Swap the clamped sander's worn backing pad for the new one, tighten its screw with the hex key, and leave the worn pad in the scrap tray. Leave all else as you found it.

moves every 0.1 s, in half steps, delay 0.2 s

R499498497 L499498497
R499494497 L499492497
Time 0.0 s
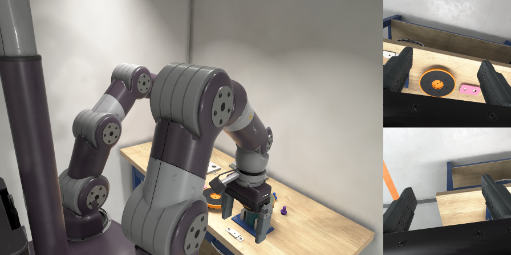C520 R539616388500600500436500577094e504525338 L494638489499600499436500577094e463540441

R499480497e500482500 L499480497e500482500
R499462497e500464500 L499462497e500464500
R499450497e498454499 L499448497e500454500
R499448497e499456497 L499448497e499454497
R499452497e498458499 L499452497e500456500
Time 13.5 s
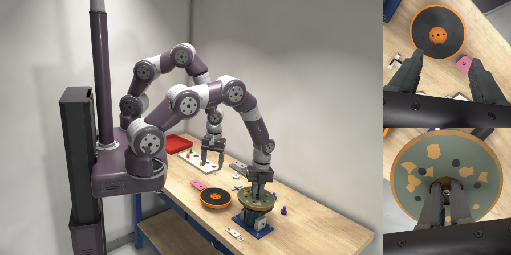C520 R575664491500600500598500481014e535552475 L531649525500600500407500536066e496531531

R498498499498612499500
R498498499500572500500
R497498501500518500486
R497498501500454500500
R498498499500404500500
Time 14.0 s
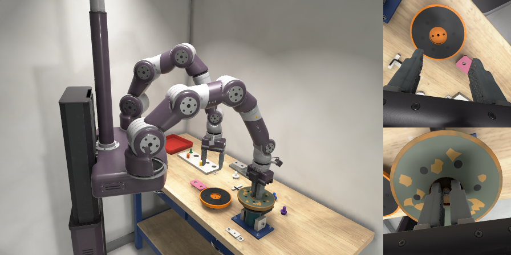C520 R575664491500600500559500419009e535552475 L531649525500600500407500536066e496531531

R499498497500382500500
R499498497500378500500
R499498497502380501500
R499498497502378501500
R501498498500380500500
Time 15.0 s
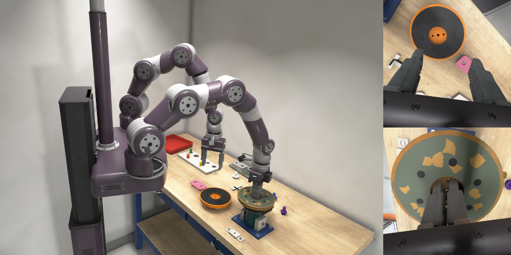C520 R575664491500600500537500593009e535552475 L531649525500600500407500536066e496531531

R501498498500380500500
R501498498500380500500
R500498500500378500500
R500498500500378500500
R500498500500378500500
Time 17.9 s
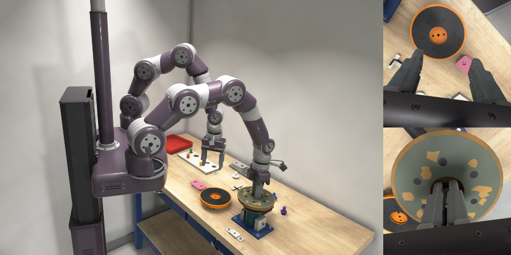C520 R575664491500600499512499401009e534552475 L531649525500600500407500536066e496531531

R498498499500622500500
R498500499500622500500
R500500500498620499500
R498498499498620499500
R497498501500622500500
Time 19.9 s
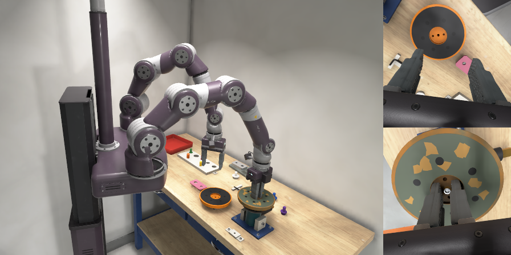C520 R575664491500600499593500536015e534552474 L531649525500600500407500536066e496531531

R497498501498622499500
R498498499501620498500
R498498499501612498500
R498498499500572500500
R498498499498518499485
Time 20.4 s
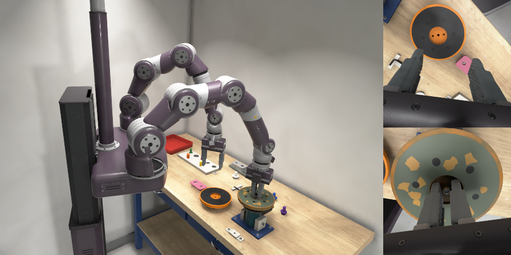C520 R575663491500600500573500432015e534552474 L531649525500600500407500536066e496531531

R497498501500454500500
R500498500500404500500
R498498499500382500500
R498498499500380500500
R498498499502378501500
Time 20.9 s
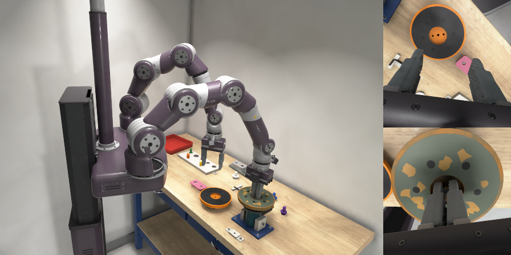C520 R575664491500600499588500452008e534552475 L531649525500600500407500536066e496531531

R498498499502378501500
R498498499500380500500
R498498499500380500500
R498498499499380502500
R496498498499380502500
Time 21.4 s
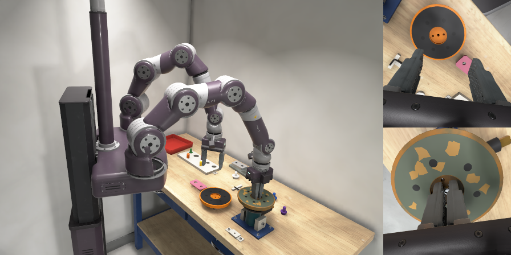C520 R575663491500600500581500559008e534552474 L531649525500600500407500536066e496531531

R496498498500378500500
R496498498500378500500
R496498498499380502500
R496498498499380502500
R497498497499380502500
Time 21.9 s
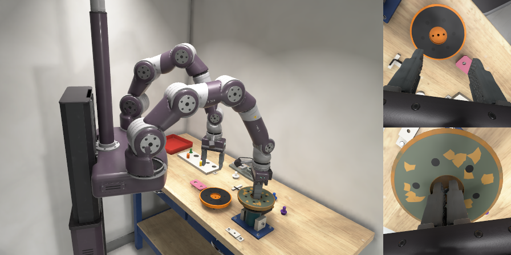C520 R575663491500600500482500598008e534552474 L531649525500600500407500536066e496531531

R497498497500378500500
R497498497500380500500
R497498497500380500500
R497498497500380500500
R497498497500380500500
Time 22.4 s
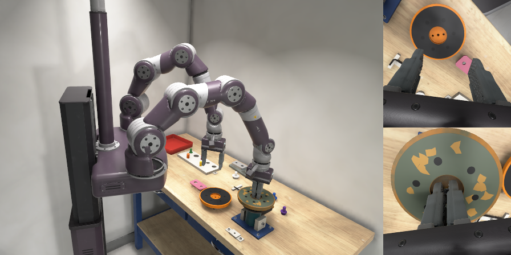C520 R575663491500600500404500527008e534552474 L531649525500600500407500536066e496531531

R499498497498380499500
R499498497498378499500
R499498497500380500500
R499498497500380500500
R499498497500380500500
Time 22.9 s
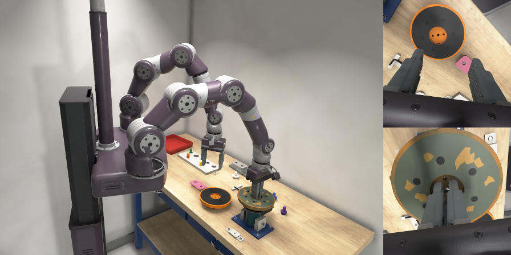C520 R575663491500600500434500425008e534552474 L531649525500600500407500536066e496531531

R499498497500388500500
R499498497500428500500
hold
R499498497498496499500
hold
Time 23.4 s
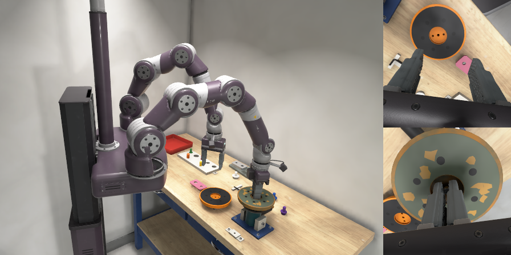C520 R575663491500600500515500401008e534552474 L531649525500600500407500536066e496531531

hold
R499498497500550500510
R499498497500600500506
R499498497498622499500
R498498499498622499500
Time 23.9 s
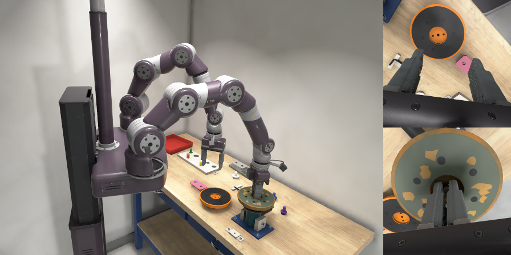C520 R575663491500600500492500400016e534552474 L531649525500600500407500536066e496531531

R497498501498622499500
R497498501499620497500
R498498499499620497500
R498498499500620500500
R498500499500622500500
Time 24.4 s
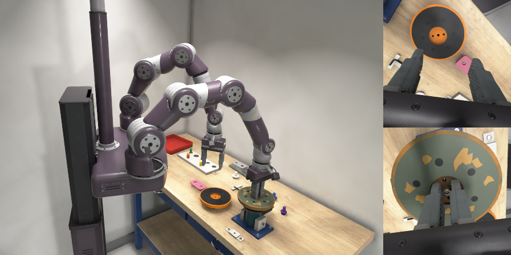C520 R575663491500600500407500464014e534552474 L531649525500600500407500536066e496531531

R498500499500622500500
R497498501498620499500
R497498501498620499500
R498498499501620498500
R498498499501622498500
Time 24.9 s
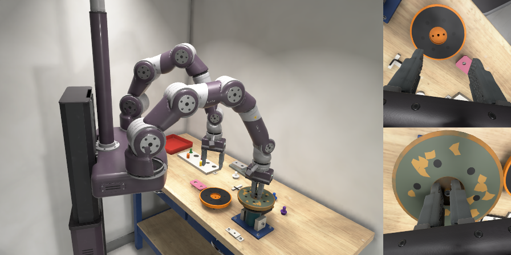C520 R575664491500600499427500569014e534552474 L531649525500600500407500536066e496531531

R498498499500622500500
R497498501500620500500
R497498501499620497500
R497498501499620497500
R498498499500620500500
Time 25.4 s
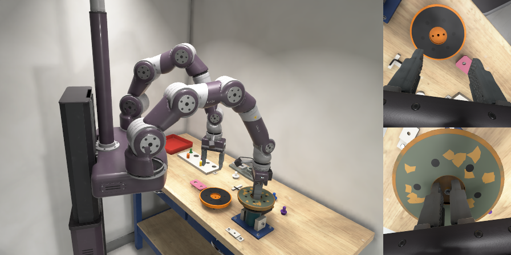C520 R575664491500600500530500595014e534552474 L531649525500600500407500536066e496531531

R498498499500622500500
R498498499501622498500
R497498501501620498500
R498498499500620500500
R498498499498620499500
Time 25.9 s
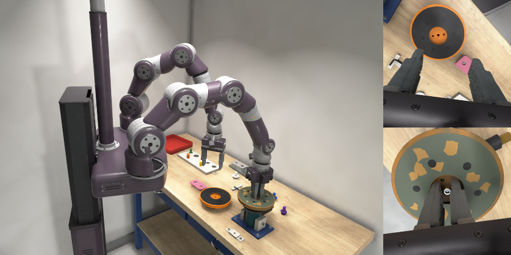C520 R575663491500600500599500514014e534552474 L531649525500600500407500536066e496531531

R498498499498620499500
R497498501499612497500
R497498501501572498500
R498498499500518500486
R498498499500454500500
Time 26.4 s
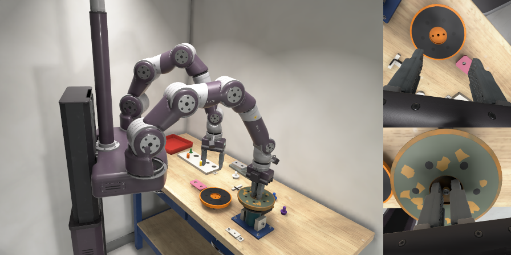C520 R575663491500600500561500421014e534552474 L531649525500600500407500536066e496531531

R498498499500404500500
R498498499500382500500
R498498499500380500500
R498498499500380500500
R498498499499380502500
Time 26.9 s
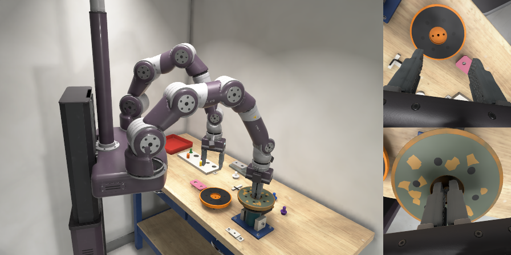C520 R575663491500600500596500474009e533552474 L531649525500600500407500536066e496531531

R498498499499378502500
R498498499502378501500
R498498499502380501500
R496498498499380502500
R496498498499380502500
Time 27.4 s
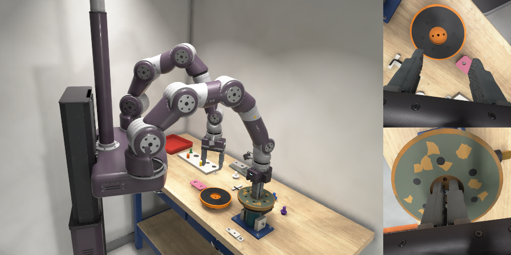C520 R575663491500600500565500576009e533552474 L531649525500600500407500536066e496531531

R496498498499380502500
R496498498500380500500
R496498498500380500500
R497498497499380502500
R497498497499380502500
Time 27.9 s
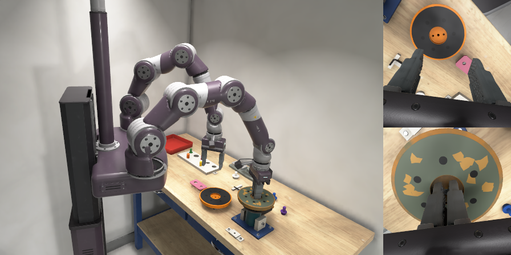C520 R575663491500600500460500592009e533552474 L531649525500600500407500536066e496531531

R497498497500380500500
R497498497500380500500
R497498497500378500500
R497498497500380500500
R499498497500380500500
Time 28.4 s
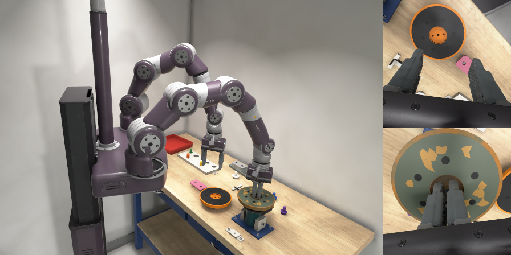C520 R575663491500600500400500505009e533552474 L531649525500600500407500536066e496531531

R499498497500380500500
R499498497500378500500
R499498497500380500500
R499498497500380500500
R499498497500388500500
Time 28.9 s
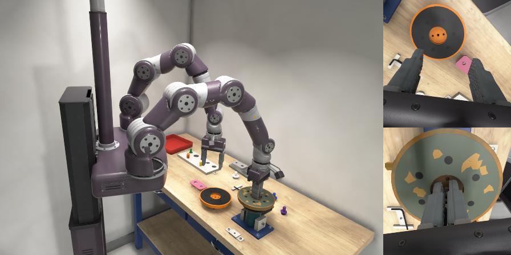C520 R575663491500600500453500412009e533552474 L531649525500600500407500536066e496531531

R499498497498430499500
R499498497498474499500
hold
hold
R499498497500552500510
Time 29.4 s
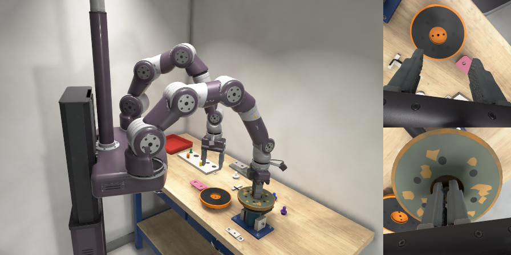C520 R575663491500600500516500401009e533552474 L531649525500600500407500536066e496531531

R499498497500602500506
R499498497498620499500
R498498499498622499500
R496498500498622499500
R498498499499620497500
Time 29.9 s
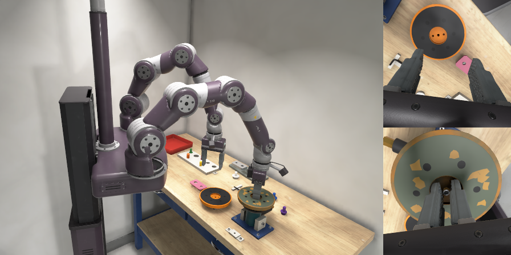C520 R575663491500600500449500414015e533552474 L531649525500600500407500536066e496531531

R498498499499620497500
R498498499500620500500
R497498501500622500500
R497498501500622500500
R497498501500620500500
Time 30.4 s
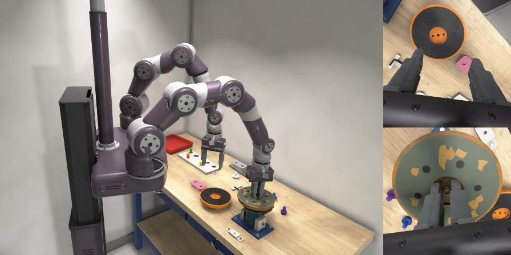C520 R575663491500600500400500508015e533552474 L531649525500600500407500536066e496531531

R498498499498620499500
R498498499498622499500
R498498499501620498500
R498498499501620498500
R498498499500620500500
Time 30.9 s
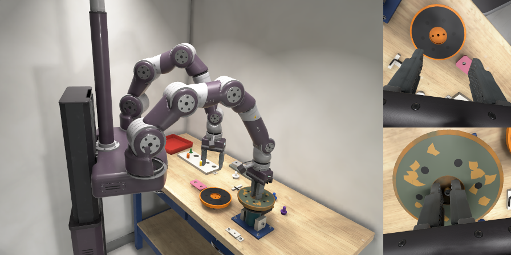C520 R575663491500600499465501594015e533552474 L531649525500600500407500536066e496531531

R497498501500620500500
R497498501499620497500
R498498499499620497500
R498498499501622498500
R498498499500620500500
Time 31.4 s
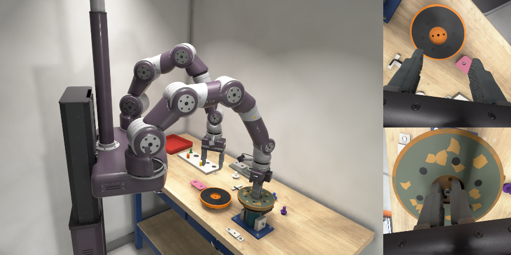C520 R575663491500600499569500573015e533552474 L531649525500600500407500536066e496531531

R497498501500620500500
R497498501501620498500
R498498499499620497500
R498498499498622499500
R497498501500612500500
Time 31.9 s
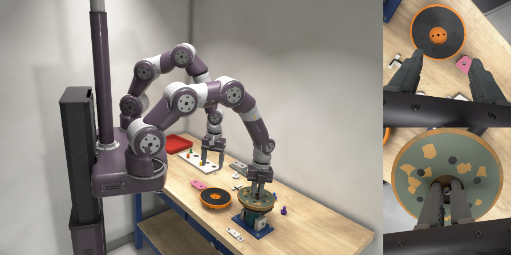C520 R575663491500600500595500470015e533552474 L531649525500600500407500536066e496531531

R498498499500570500500
R498498499501518498485
R498498499501454498500
R498498499500404500500
R498498499500382500500
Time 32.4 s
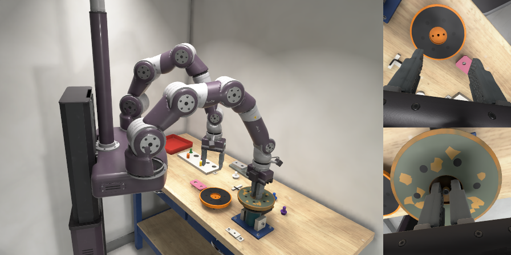C520 R575663491500600500562500422009e533552474 L531649525500600500407500536066e496531531

R498498499500378500500
R498498499500378500500
R498498499500380500500
R498498499500380500500
R498498499499380502500
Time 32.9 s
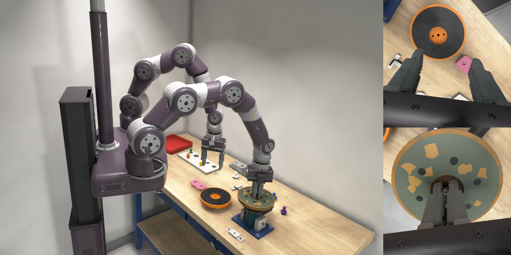C520 R575663491500600500598500518009e533552474 L531649525500600500407500536066e496531531

R498498499499380502500
R496498498500380500500
R496498498500380500500
R496498498499380502500
R496498498499378502500
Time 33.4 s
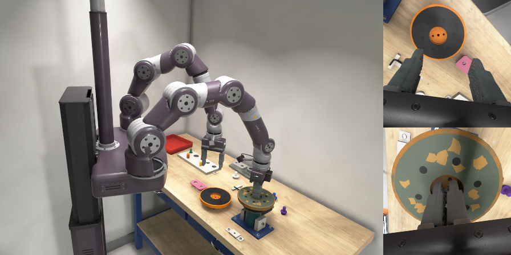C520 R575663491501600500527500596009e533552474 L531649525500600500407500536066e496531531

R496498498499380502500
R497498497499380502500
R497498497499380502500
R497498497500380500500
R497498497500380500500
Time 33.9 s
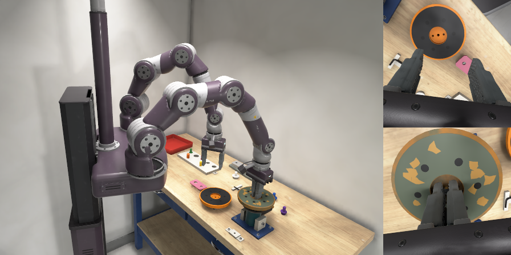C520 R575663491500600500424500565009e533552474 L531649525500600500407500536066e496531531

R497498497500380500500
R497498497499380502500
R497498497499380502500
R499498497500380500500
R499498497500380500500
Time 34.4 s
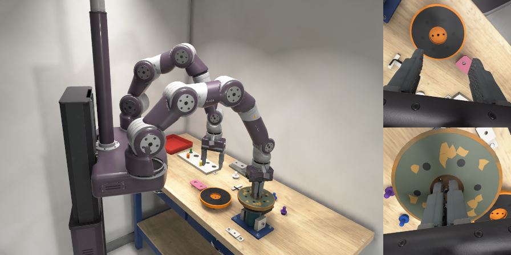C520 R575663491500600500408500461009e533552474 L531649525500600500407500536066e496531531

R499498497500380500500
R499498497500378500500
R499498497500388500500
R499498497500430500500
R499498497500474500500
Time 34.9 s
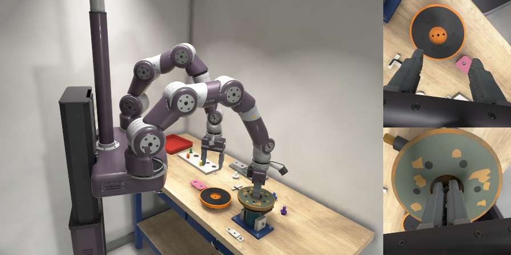C520 R575663491500600500495500400009e533552474 L531649525500600500407500536066e496531531

hold
R499498497500500500500
hold
hold
R499498497500550500510
R499498497498600499506
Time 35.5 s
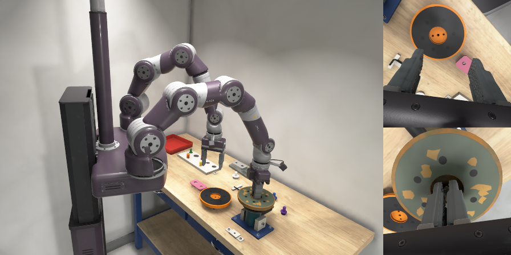C520 R575663491500600500516500401009e533552474 L531649525500600500407500536066e496531531

R498498499498622499500
R498498499499624497500
R498498499499622497500
R497498501500620500500
R497498501500620500500
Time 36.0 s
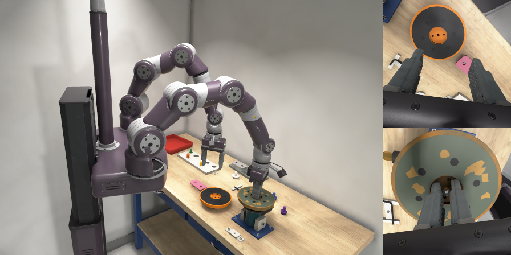C520 R575663491500600500431500428014e533552474 L531649525500600500407500536066e496531531

R498498499498622499500
R498498499498622499500
R498498499501620498500
R497498501501620498500
R497498501500620500500
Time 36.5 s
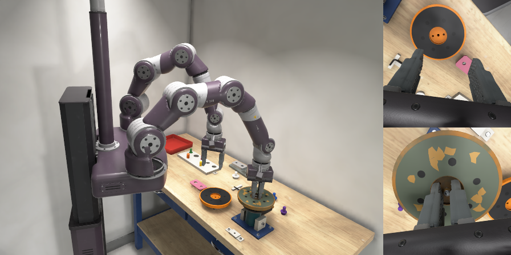C520 R575663491500600499405500531015e533552474 L531649525500600500407500536066e496531531

R498498499500620500500
R498498499500620500500
R498498499500620500500
R498498499498620499500
R497498501499622497500
